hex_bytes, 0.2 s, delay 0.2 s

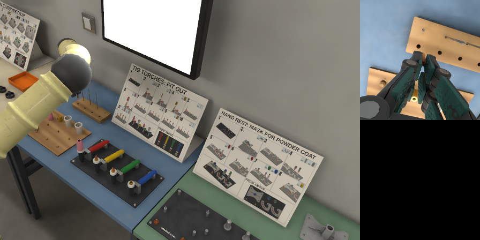R -419 916 1234, 0 100 1, 82 0 -58, 7. Base. Camera 1026, 6 64 76, 100 -10 0

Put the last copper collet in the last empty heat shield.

727A037B1800800800FEF800800800
